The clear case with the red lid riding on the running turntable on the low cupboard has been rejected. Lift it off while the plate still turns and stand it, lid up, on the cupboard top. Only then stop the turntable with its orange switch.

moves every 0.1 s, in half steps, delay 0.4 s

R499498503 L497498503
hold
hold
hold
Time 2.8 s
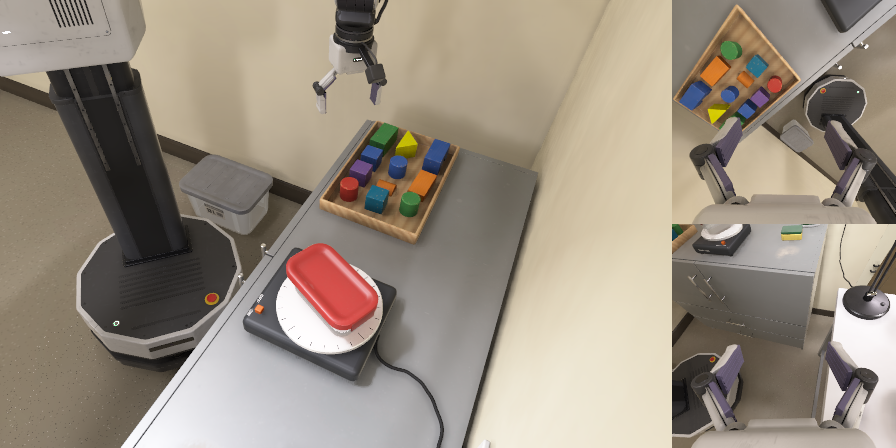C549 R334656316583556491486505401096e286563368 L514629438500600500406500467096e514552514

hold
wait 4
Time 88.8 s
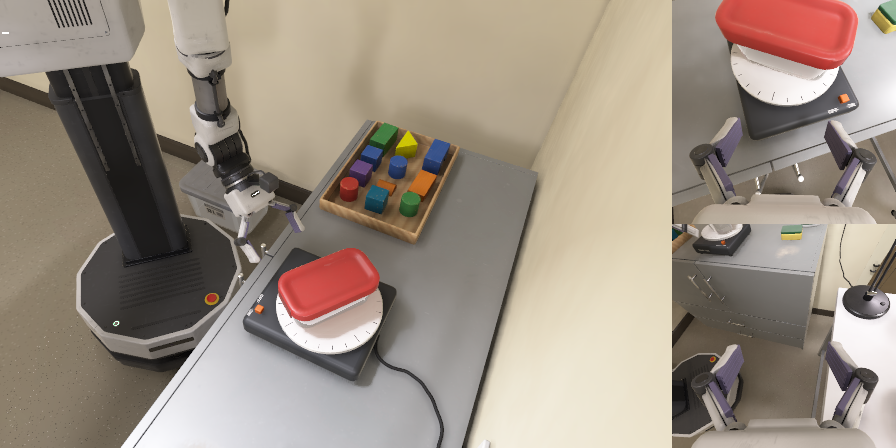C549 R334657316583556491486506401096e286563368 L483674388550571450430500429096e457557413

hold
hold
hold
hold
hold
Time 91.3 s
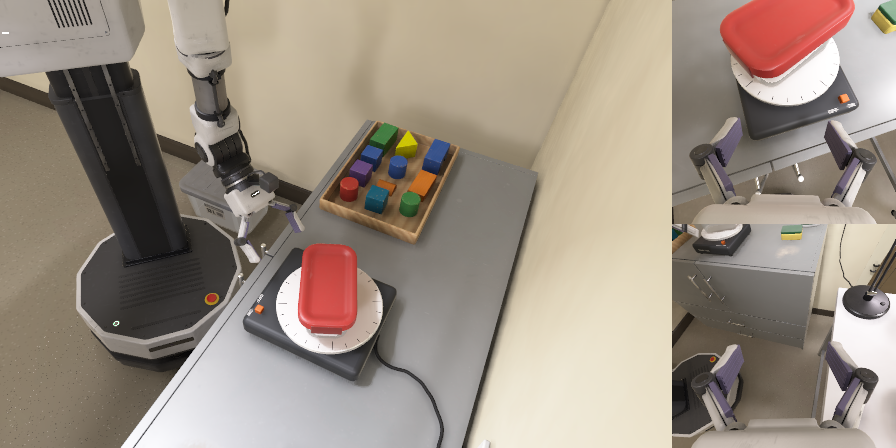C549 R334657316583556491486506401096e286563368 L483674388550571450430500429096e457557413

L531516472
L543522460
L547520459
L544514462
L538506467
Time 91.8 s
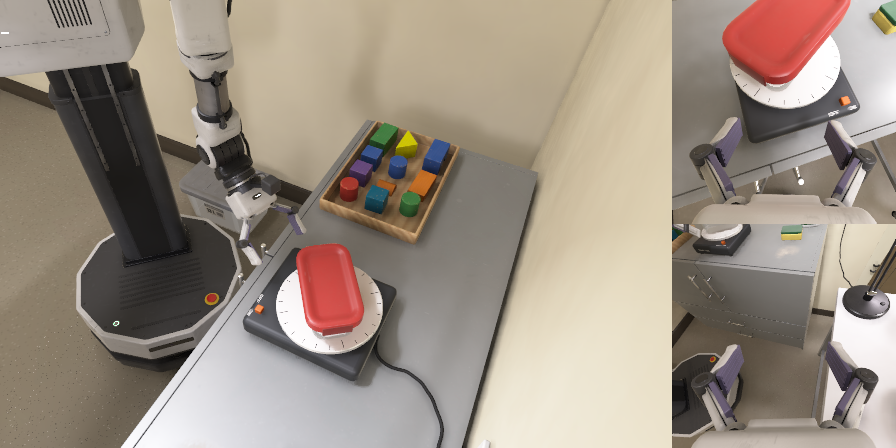C549 R334657316583556491486506401096e286563368 L484674387550571450430500429096e458557413

L530502473
L523500478
L515498484500500500500
L508498490
L505498496
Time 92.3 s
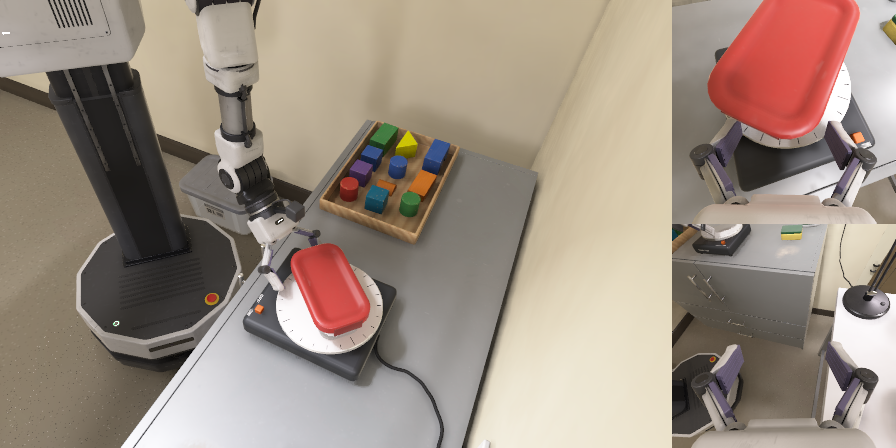C549 R334657316583556491486506401096e286563368 L496679376550571450430500429096e465562415

hold
hold
hold
L497498497500490500470
L494498492500482500500
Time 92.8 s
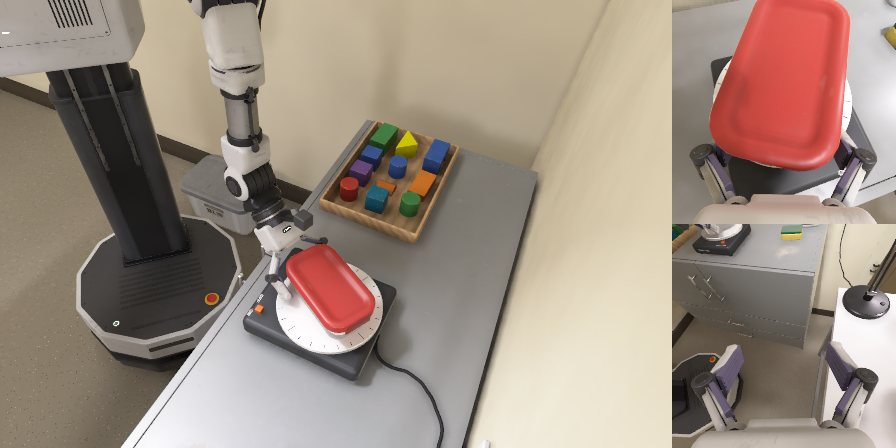C549 R334657316583556491486506401096e286563368 L498679372550571451430500429096e466564415

L491498491500476500500
L492494493500476500500
L495486494500478500500
L497474495500482500500
L497460495500486500500
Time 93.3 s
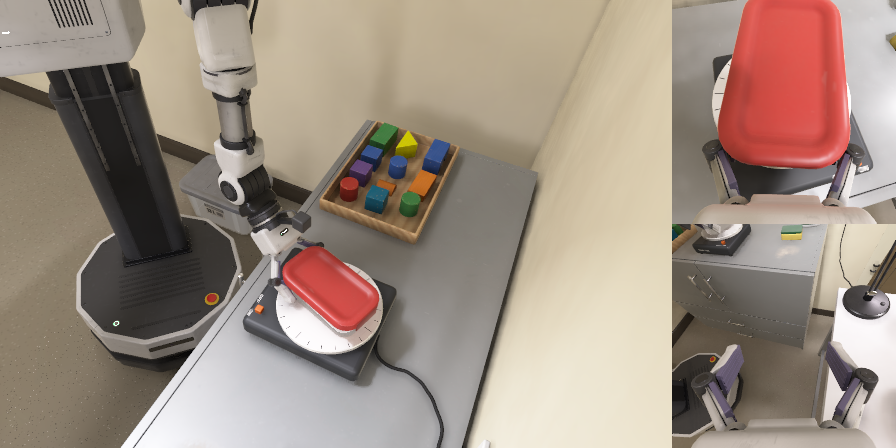C549 R334657316583556491486506401096e286563368 L498679371554571455436500423077e463564414

L496452495500490500500
L492458493
L491470489
L493484490
hold
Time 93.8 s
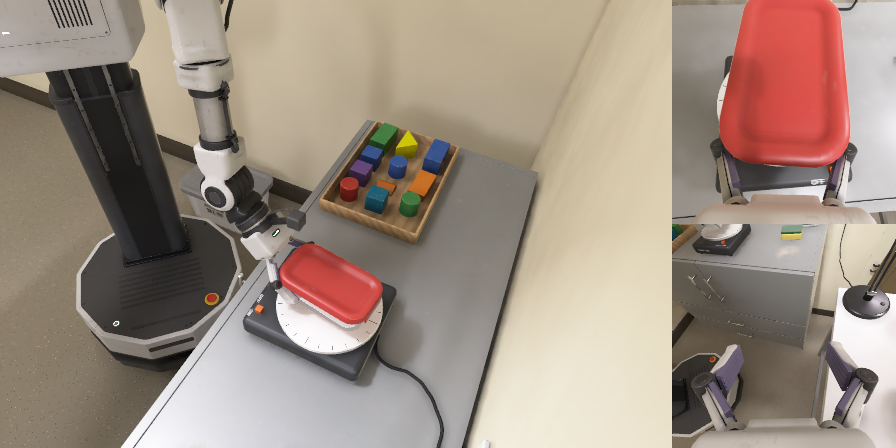C549 R334657316583556491486506401096e286563368 L496674368560571464449500414076e456561412

L502498504497500499500
hold
hold
hold
hold
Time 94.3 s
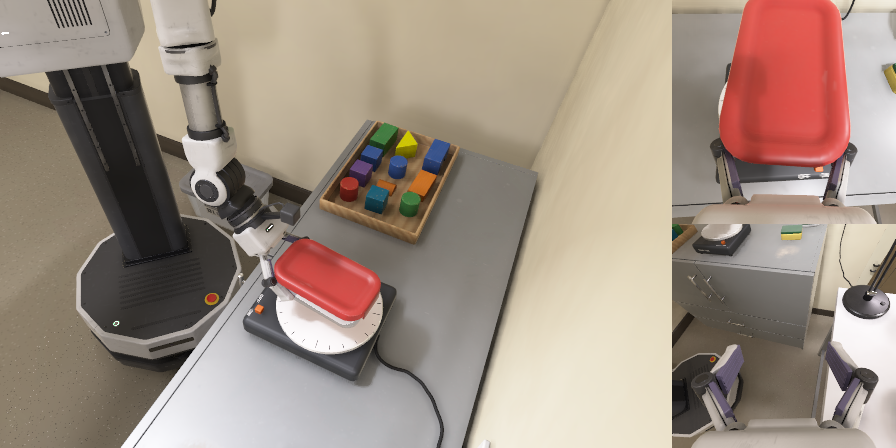C549 R334657315583556491486506401096e286563368 L495668366561571465450500413076e452556412

L501500502
hold
hold
hold
hold
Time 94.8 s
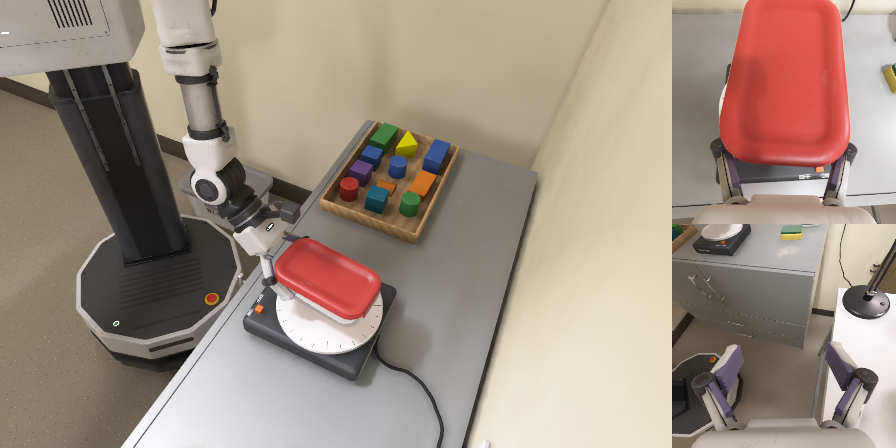C549 R334657316583556491486506401096e286563368 L495668366561571465450500413076e452556412

hold
hold
hold
hold
hold
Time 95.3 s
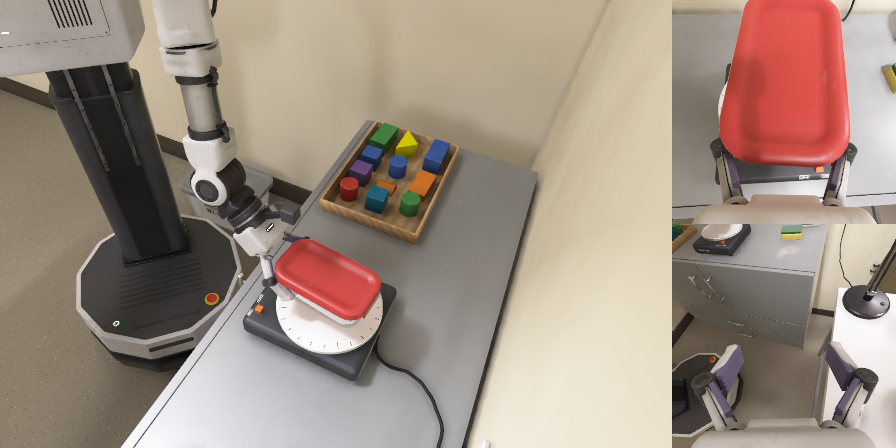C549 R334657316583556491486506401096e286563368 L495669366561571465450500413076e452556412

hold
hold
hold
hold
hold
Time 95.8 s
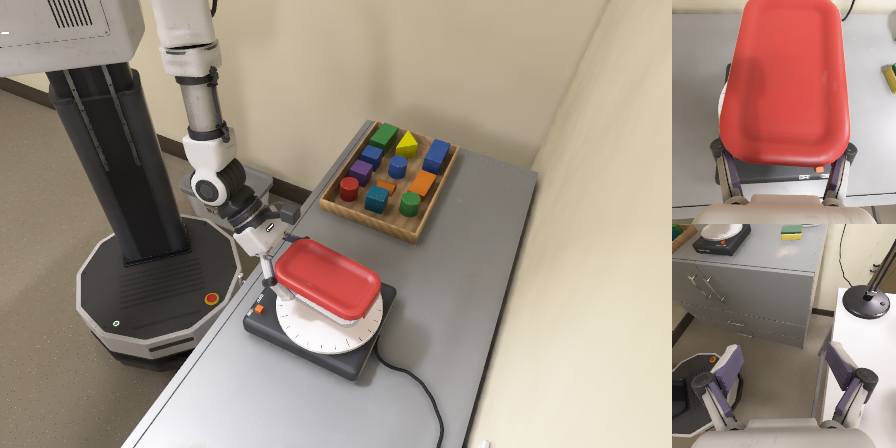C549 R334657316583556491486506401096e286563368 L495669366561571465450500413076e452556412

hold
hold
hold
hold
hold
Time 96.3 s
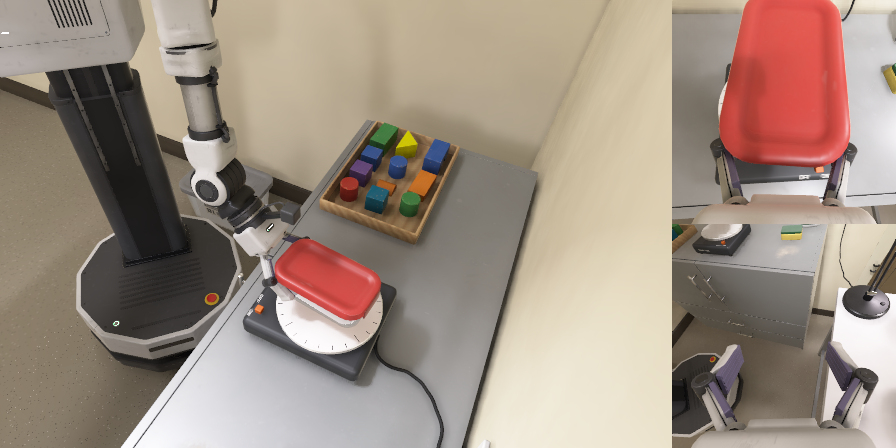C549 R334657316583556491486506401096e286563368 L495669366561571465450500413076e452556412

hold
hold
hold
hold
hold
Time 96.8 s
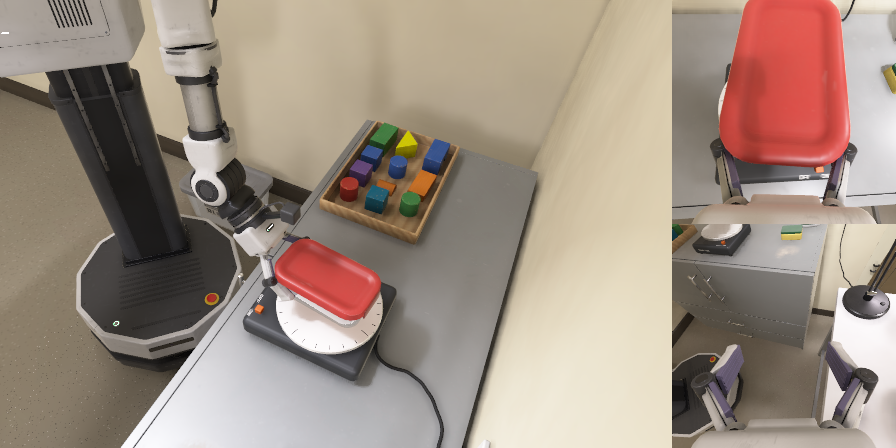C549 R334657316583556491486506401096e286563368 L495669366561571465450500413076e452556412

hold
hold
hold
hold
hold
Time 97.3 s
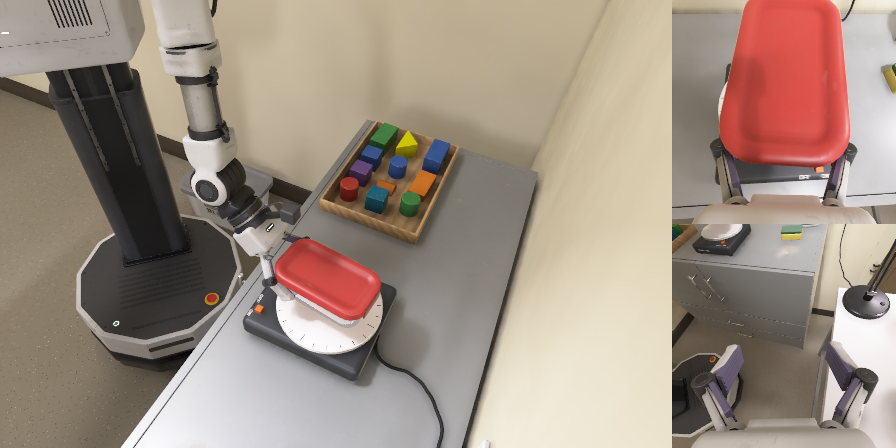C549 R334657316583556491486506401096e286563368 L495669366561571465450500413076e452556412

hold
L485498483
L468498460500502500500
L450498435500504500500
L438498418500506500500
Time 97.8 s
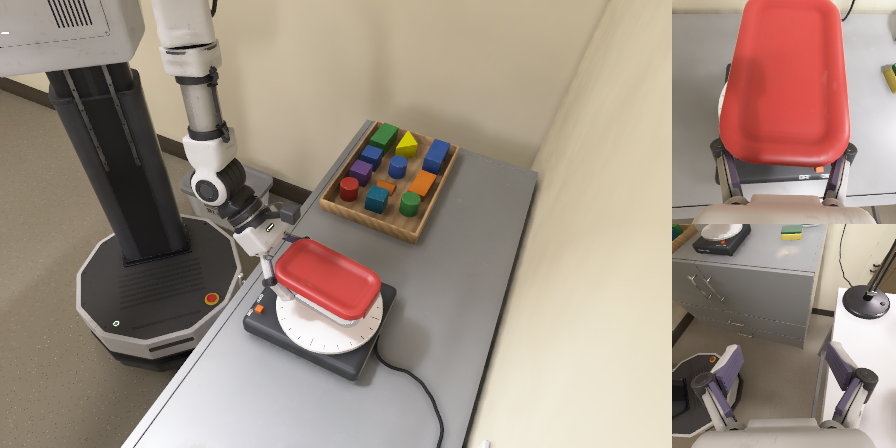C549 R334657316583556491486506401096e286563368 L495669366561571465450500413076e452556412

L432496410499506498500
L431500408499508498500
L435508411498508501500
L441522419498506501500
L455552441
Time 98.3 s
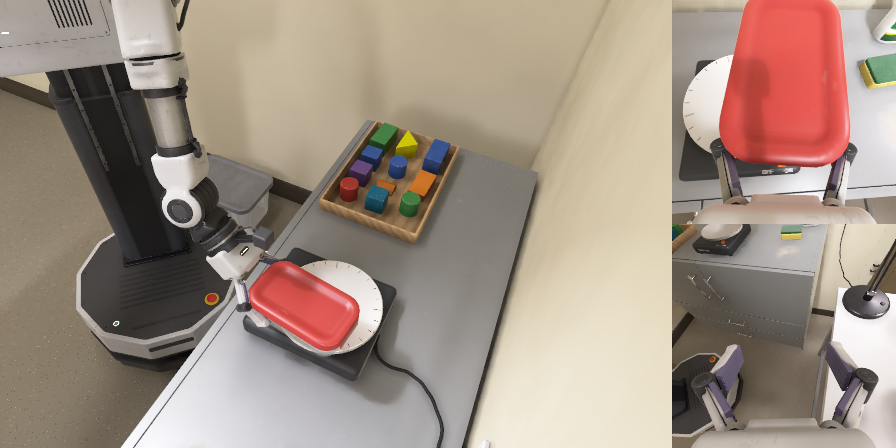C549 R334657315583556491486506401096e286563368 L484669351561571464449501414076e442560409

L474578468497504499500
L492588488
L500582500
L503562505
L503542507
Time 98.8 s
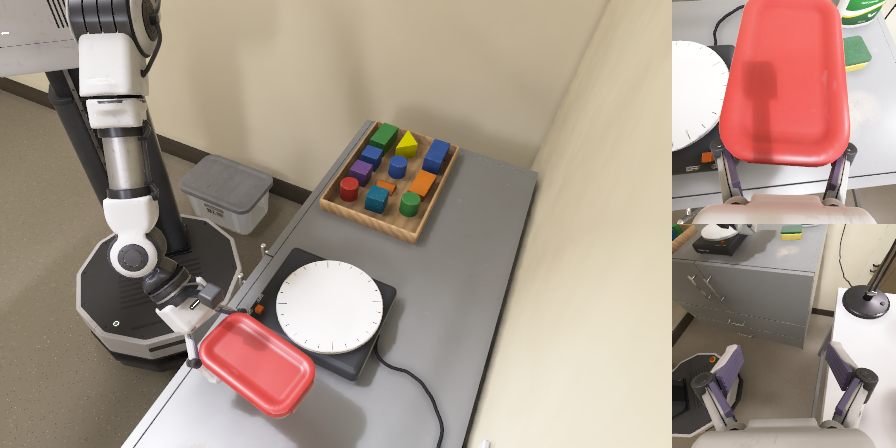C549 R334657316583556491486506401096e286563368 L469676332560571463446501416076e432575405

L503520507
L503506505
hold
hold
hold
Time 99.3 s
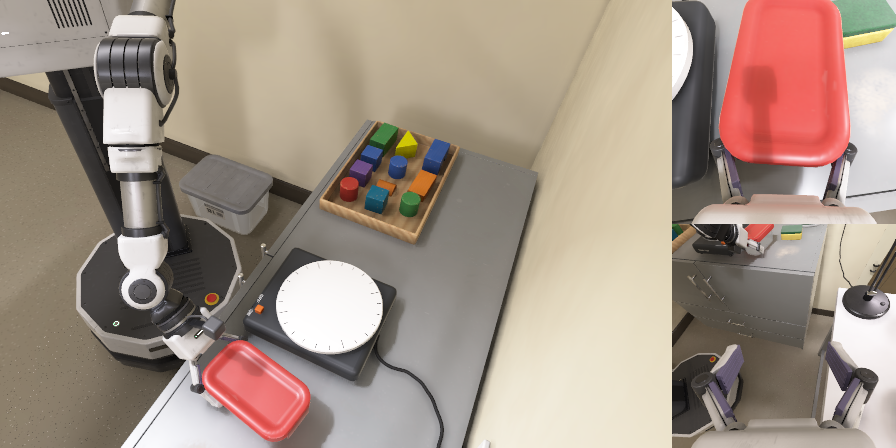C549 R334657316583556491486506401096e286563368 L469693330559571461445501417076e433595405

L503500505501500502520
hold
hold
hold
L501494506
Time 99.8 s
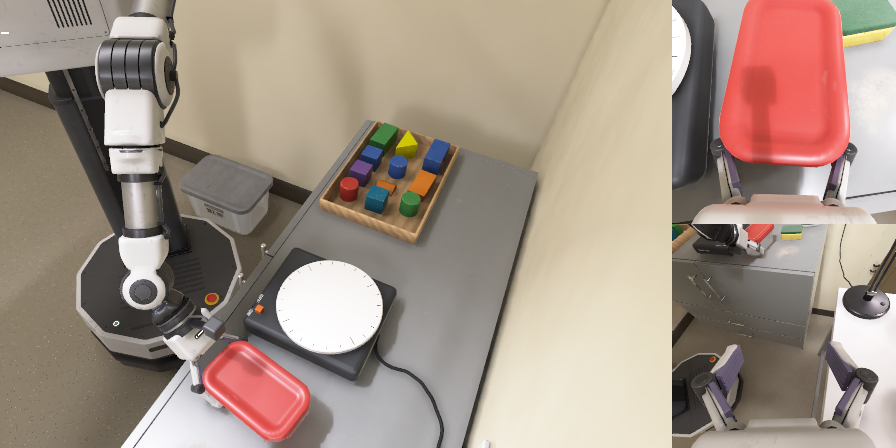C549 R334657316583556491486506401096e286563368 L469693330559570461444500417076e433596405

L487480515
L473464523
L458448533
L452438540500498500500
L469434552503494505500
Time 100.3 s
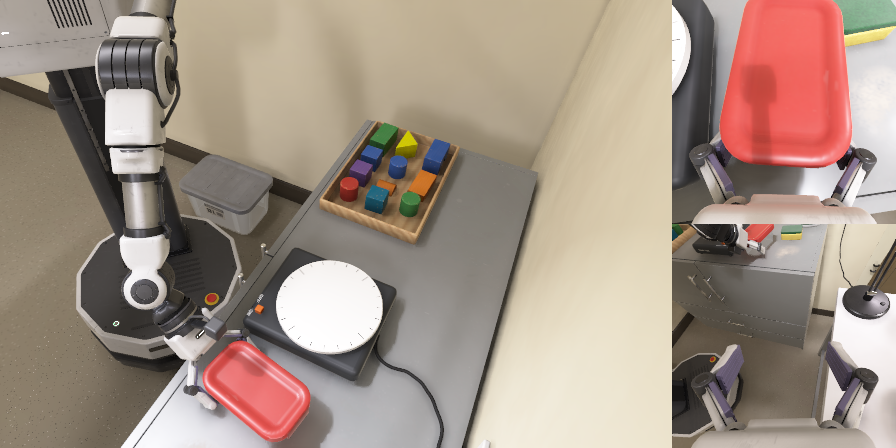C549 R334657316583556491486506401096e286563368 L469693331559571461444500417096e434595405

L496438563509488514500
L528452571512480521500
L549464574513476527500
L558480574513474529500
L559490576513474529500
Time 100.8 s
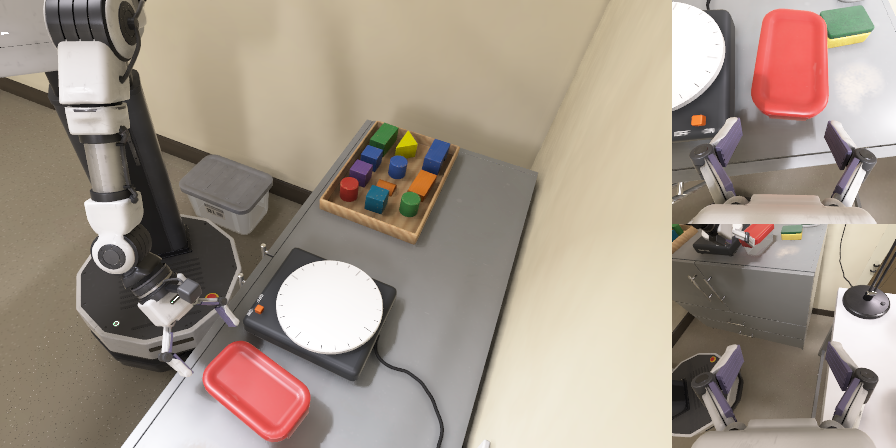C549 R334657316583555491486506401096e286563368 L460679340558572462446499416096e425576404

L557500577513476529500
L556506573513476527500
L545508561511480524500
L534508546508486516500
L518504525504492509500
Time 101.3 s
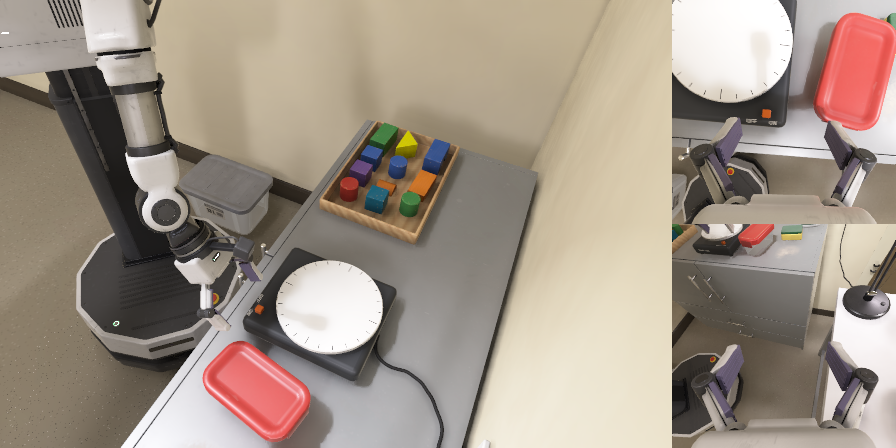C549 R334657316583556491486506401096e286563368 L472673357545587481464498407096e434559408

hold
hold
hold
hold
L503500505
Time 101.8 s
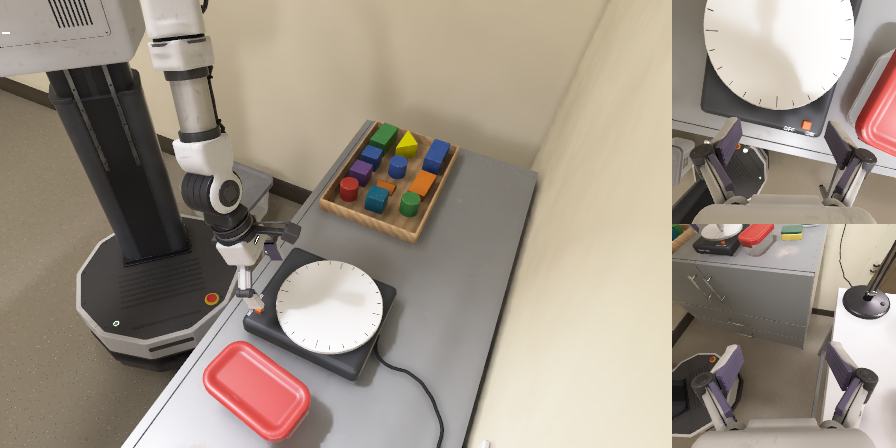C549 R334657316583556491486506401096e286563368 L480675368533594492476500403096e449555411

hold
hold
hold
hold
hold
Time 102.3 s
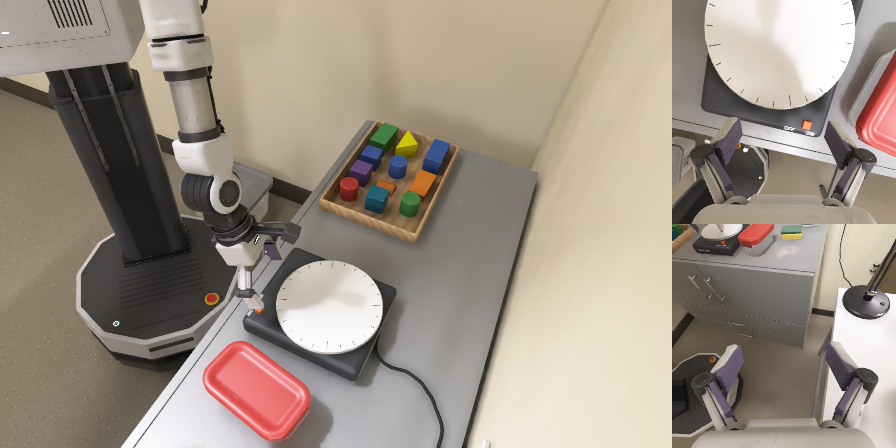C549 R334657316583556491486506401096e286563368 L480675368533594492476500403096e450555411

hold
hold
hold
hold
hold
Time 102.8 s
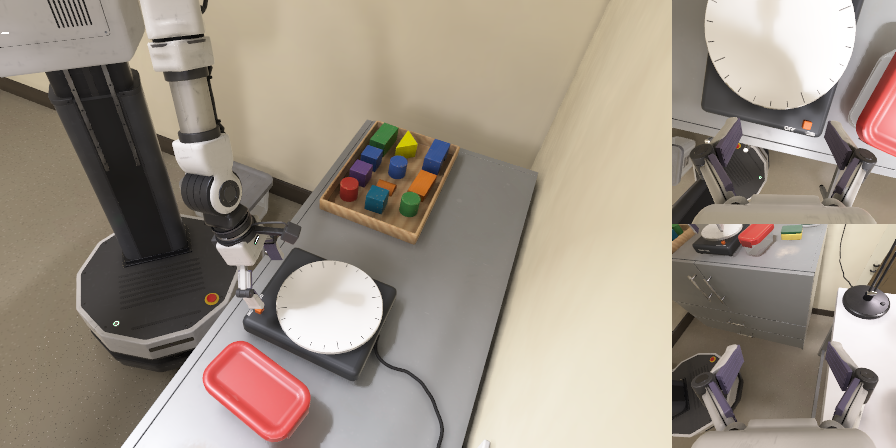C549 R334657316583556491486506401096e286563368 L480675368533594492476500403096e450555411

hold
hold
hold
hold
hold
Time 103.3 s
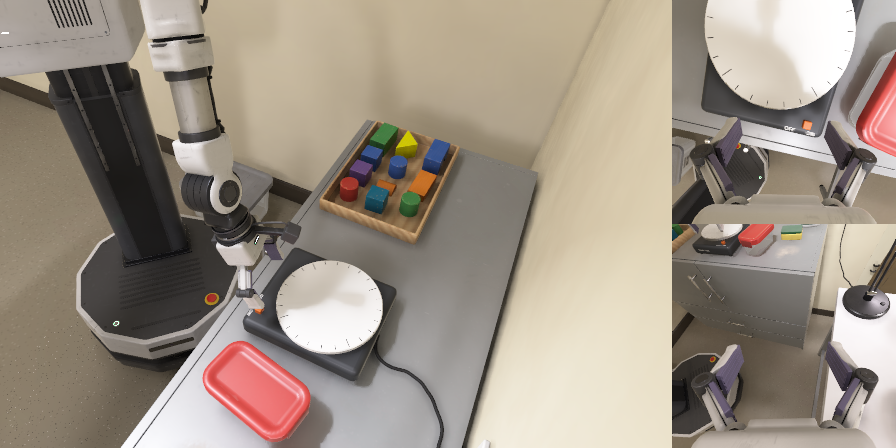C549 R334657316583556491486506401096e286563368 L480675368533594492476500403096e450555411

hold
hold
hold
hold
hold
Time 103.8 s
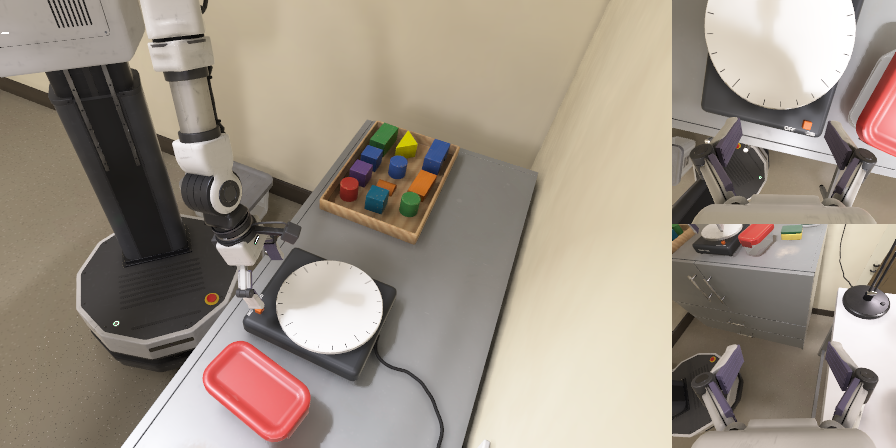C549 R334657316583556491486506401096e286563368 L480675368533594492476500403096e450555411

hold
hold
hold
hold
hold
